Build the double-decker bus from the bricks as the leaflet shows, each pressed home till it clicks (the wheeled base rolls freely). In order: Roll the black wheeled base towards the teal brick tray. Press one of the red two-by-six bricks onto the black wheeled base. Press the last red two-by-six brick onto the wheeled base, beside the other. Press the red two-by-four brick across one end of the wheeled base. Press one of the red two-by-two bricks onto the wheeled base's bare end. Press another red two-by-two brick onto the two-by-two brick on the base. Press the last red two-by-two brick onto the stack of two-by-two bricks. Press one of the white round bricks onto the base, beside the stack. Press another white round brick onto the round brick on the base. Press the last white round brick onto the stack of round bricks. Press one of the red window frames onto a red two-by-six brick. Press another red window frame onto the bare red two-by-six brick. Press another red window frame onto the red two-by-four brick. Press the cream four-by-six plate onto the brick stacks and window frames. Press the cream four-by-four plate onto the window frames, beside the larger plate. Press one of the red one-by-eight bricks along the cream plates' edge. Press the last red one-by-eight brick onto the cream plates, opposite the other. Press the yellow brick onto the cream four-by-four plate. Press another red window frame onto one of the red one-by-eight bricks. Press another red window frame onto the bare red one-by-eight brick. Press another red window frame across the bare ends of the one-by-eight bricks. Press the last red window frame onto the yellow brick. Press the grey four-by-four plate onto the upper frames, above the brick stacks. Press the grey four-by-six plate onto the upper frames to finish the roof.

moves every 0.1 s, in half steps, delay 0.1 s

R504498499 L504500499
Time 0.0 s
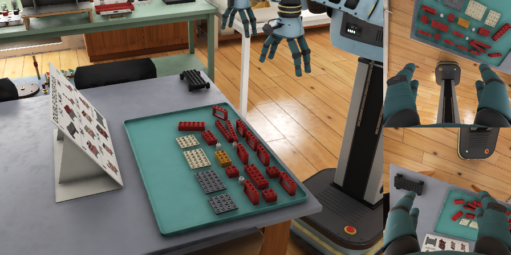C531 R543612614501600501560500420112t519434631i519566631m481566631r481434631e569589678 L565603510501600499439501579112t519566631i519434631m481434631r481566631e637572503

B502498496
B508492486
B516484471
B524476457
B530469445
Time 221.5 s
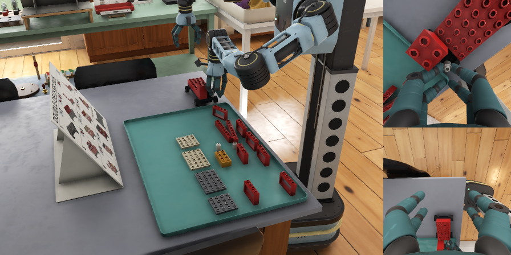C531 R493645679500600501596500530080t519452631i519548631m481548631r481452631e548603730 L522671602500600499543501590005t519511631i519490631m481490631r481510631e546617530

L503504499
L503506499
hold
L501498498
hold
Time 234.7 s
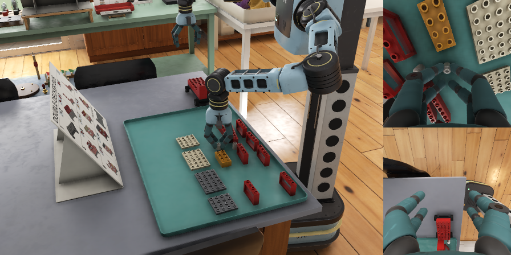C531 R493645679500600501596500530080t519452631i519548631m481548631r481452631e548603730 L520679526501600500400501504006t519511631i519488632m481490631r481510631e587604494

Lt500510499i500491499
hold
Lt500503500i500496500
Li500499500
Lt500499500
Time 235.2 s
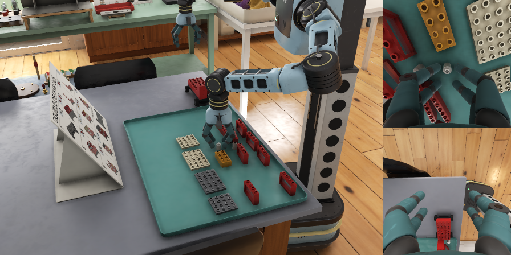C531 R493645679500600501596500530080t519452631i519548631m481548631r481452631e548603730 L520679526501600500400501504023t519520631i519480631m481481631r481519631e587604494

hold
Lt500499500
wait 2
L502482501
L504466502
L504452502
L504450502
L502456501
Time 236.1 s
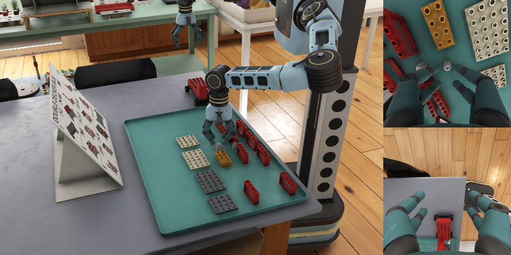C531 R493645679500600501596500530080t519452631i519548631m481548631r481452631e548603730 L520675526501600500400501504022t519519631i519480631m481481631r481519631e587603494

L500464500
hold
hold
hold
L503498499t500496500i500505500m500505500r500496500
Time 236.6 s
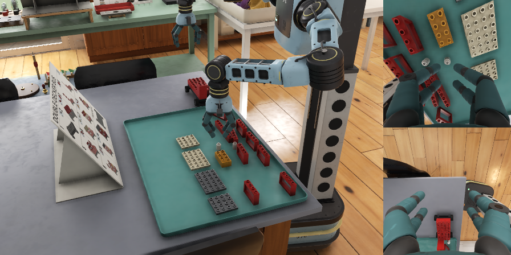C531 R493645679500600501596500530080t519452631i519548631m481548631r481452631e548603730 L520668527501600500400501504022t519519631i519480631m481481631r481519631e588601493

Li500509500
Li500504500r500496500
Lt500496500i500504500m500505500r500496500
Li500503500m500505500r500496500
Lt500496500r500496500
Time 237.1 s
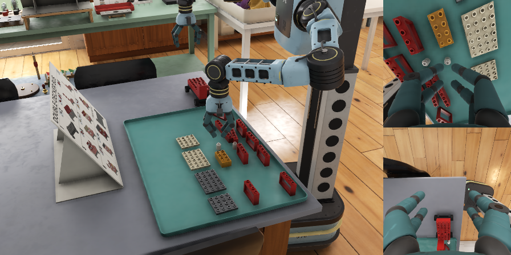C531 R493645679500600501596500530080t519452631i519548631m481548631r481452631e548603730 L520668526501600500400501504012t519515631i519486631m481486631r481515631e588601493

Lt500499500i500503499m500503499r500497499
Lt500491497i500514494m500514494r500485494
Lt500497499i500505498m500506498r500495498
Lt500491496i500514494m500514493r500486494
Lt500500501i500500501m500501500r500499500
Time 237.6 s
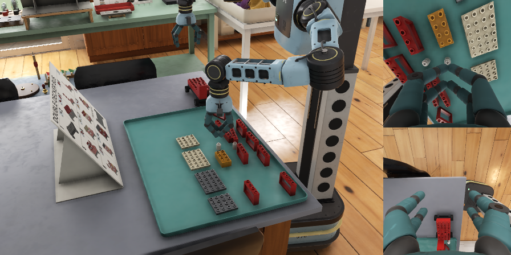C531 R493645679500600501596500530080t519452631i519548631m481548631r481452631e548603730 L520668526501600500400501504000t519508629i519495628m481494629r481507629e588601493

Lt500494498i500508497m500510496r500490496
Lt500501500i500499501m500500501r500500501
Lt500502501i500495502m500495502r500504502
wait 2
L501508503
L500518504502502501500
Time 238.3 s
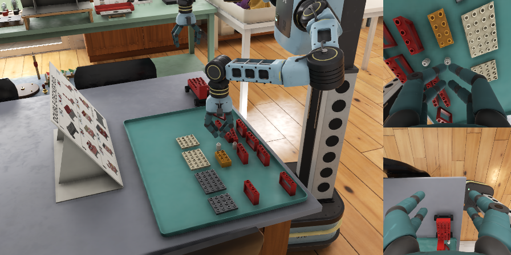C531 R493645679500600501596500530080t519452631i519548631m481548631r481452631e548603730 L520668526501600500400501504003t519510631i519491630m481490631r481510631e588601493

L499522506
L499520506
L502512505
hold
L502502501
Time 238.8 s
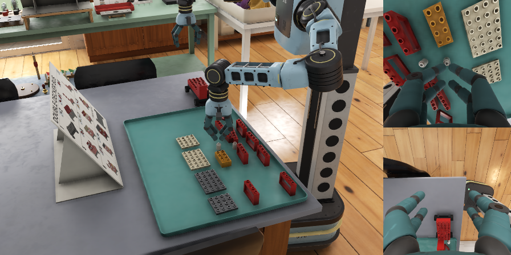C531 R493645679500600501596500530080t519452631i519548631m481548631r481452631e548603730 L520672527501600501400501505003t519510631i519490631m481490631r481510631e587602494

hold
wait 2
L502508501500498500500
L502516501
hold
L503508499
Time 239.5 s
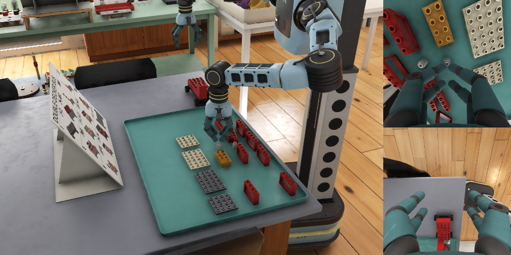C531 R493645679500600501596500530080t519452631i519548631m481548631r481452631e548603730 L520673527501600501400501504003t519510631i519490631m481490631r481510631e587603494

L503502499
hold
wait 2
L502500501497500501500
hold
L502502501
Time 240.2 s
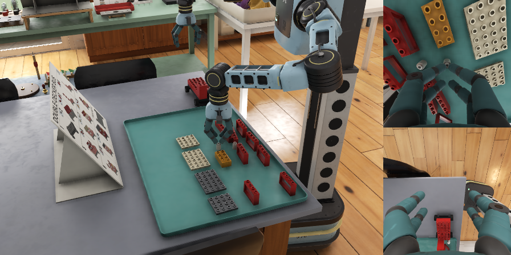C531 R493645679500600501596500530080t519452631i519548631m481548631r481452631e548603730 L520675527501600500400501504003t519510631i519490631m481490631r481510631e587603494

L502504501
L502506501
L502506501
L502506501
L502506501
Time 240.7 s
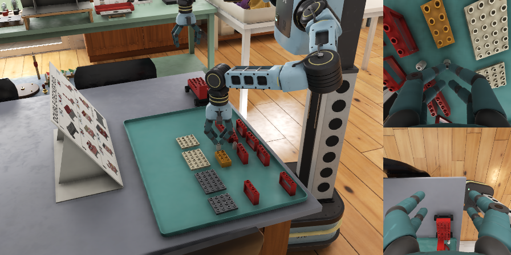C531 R493645679500600501596500530080t519452631i519548631m481548631r481452631e548603730 L520676527501600500400501504003t519510631i519490631m481490631r481510631e587604494

L502506501
L502506501
L502508501
L502508501
L502510501
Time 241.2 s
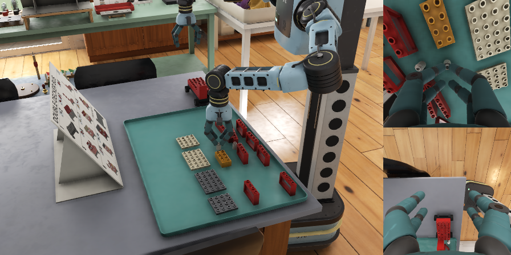C531 R493645679500600501596500530080t519452631i519548631m481548631r481452631e548603730 L520677527501600499400501504004t519510631i519490631m481490631r481510631e587604494

L502510501
L502510501
L503510499
L501508498t500499500
hold
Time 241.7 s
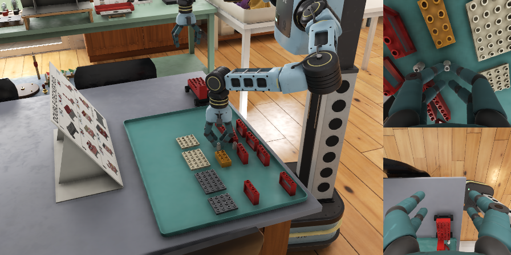C531 R493645679500600501596500530080t519452631i519548631m481548631r481452631e548603730 L520678527501600499400501504007t519511631i519488631m481490631r481510631e587604494

hold
hold
hold
L504480502
L504456500i500502500
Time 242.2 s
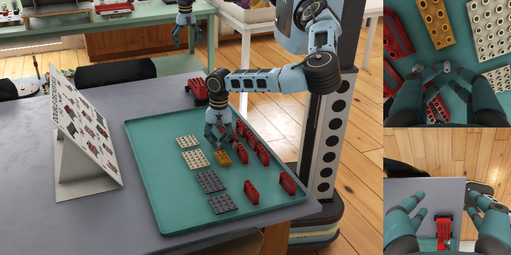C531 R493645679500600501596500530080t519452631i519548631m481548631r481452631e548603730 L520679527501600499400501504007t519511631i519488631m481490631r481510631e587605494

L503424499
L502400501500502500500t500498499i500503499
L502390514500512500500i500503499
L501394536501524498500
L503418567501536498500i500503499
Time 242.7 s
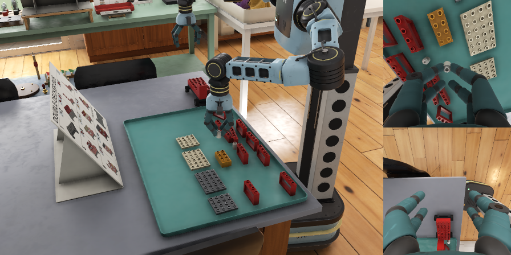C531 R493645679500600501596500530080t519452631i519548631m481548631r481452631e548603730 L520665527500600499400500505006t519511631i519489631m481489631r481511631e588600493

L502444593501542498500e447510515
L502468613500546500500t500498500
L501480619500548500500i500504499
L504488622500548500500
L507490621501548498500
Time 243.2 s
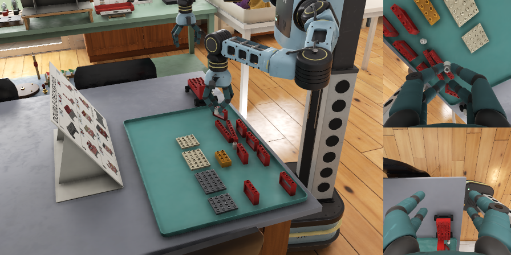C531 R493645679500600501596500530080t519452631i519548631m481548631r481452631e548603730 L520653545501600499405501532006t519511631i519489631m481489631r481511631e579602496

L508490622501548498500t500497499
L507490621502548501500
L506492623502548501500i500504498
L506494623502550501500
L506494623502550501500e418510579
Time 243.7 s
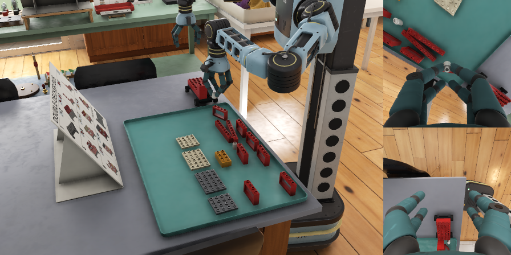C531 R493645679500600501596500530080t519452631i519548631m481548631r481452631e548603730 L521651569501600499421501562005t519511632i519489632m481489631r481511631e562608506

L504494622503548499500t499497498i500505498e420490580
L504494622503548499500
L503498620502546501500
L504518614502542501500t500497499
L503540600502534501500
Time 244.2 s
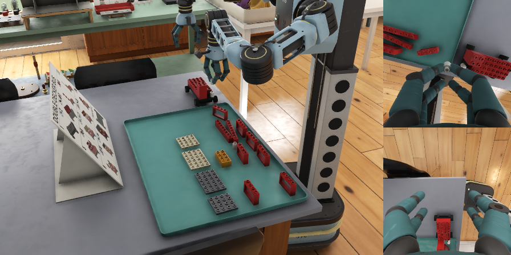C531 R493645679500600501596500530080t519452631i519548631m481548631r481452631e548603730 L522651594501600499447502585005t518511631i519489631m481489631r481511631e546609523

L504560568502522501500t501497499
L504568535
L505562509
L505552498i500506498
L504532495
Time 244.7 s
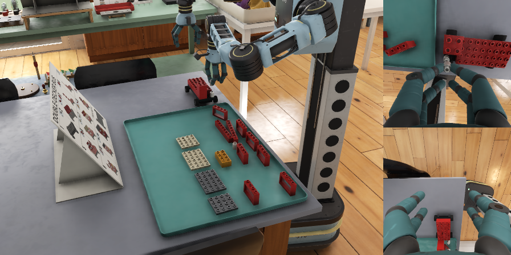C531 R493645679500600501596500530080t519452631i519548631m481548631r481452631e548603730 L522661607501600499461502592005t519511631i519489631m481489631r481511631e542613534

hold
hold
hold
hold
Lt500496499
hold
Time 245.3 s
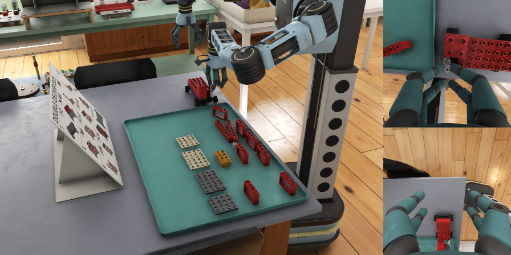C531 R493645679500600501596500529080t519452631i519548631m481548631r481452631e548603730 L522665607501600499461501592005t519511631i519489631m481489631r481511631e543614533

hold
L502500496
hold
Li500507497
hold
hold
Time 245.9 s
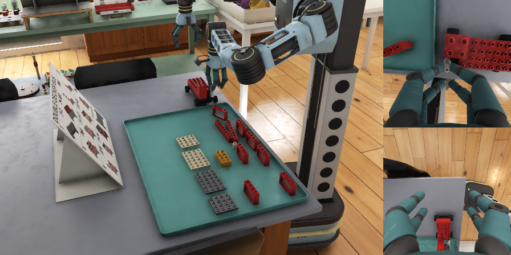C531 R493645679500600501596500530080t519452631i519548631m481548631r481452631e548603730 L522665607501600499461501592005t519510631i519489631m481489631r481511631e543614533

hold
L502500501497500501500
L502502501
hold
L503504499
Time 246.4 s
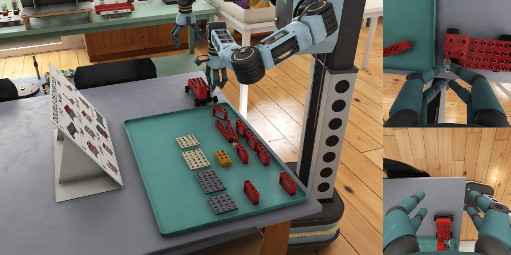C531 R493645679500600501596500530080t519452631i519548631m481548631r481452631e548603730 L522665607500600498461502592005t519510631i519489631m481489631r481511631e543614534

L503504499
L503504499
L501504498
L501504498
L501504498
